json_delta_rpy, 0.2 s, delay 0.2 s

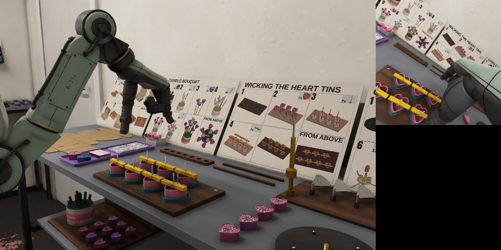R 463 -89 183, 6 -1 -100, 100 -7 6, 82, tips 19 -13 148, 19 125 148, 8 52 89, -13 48 79. Base. Camera -26 -736 329, 68 71 -19, 72 -70 0

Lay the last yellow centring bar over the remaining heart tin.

{"done": true}
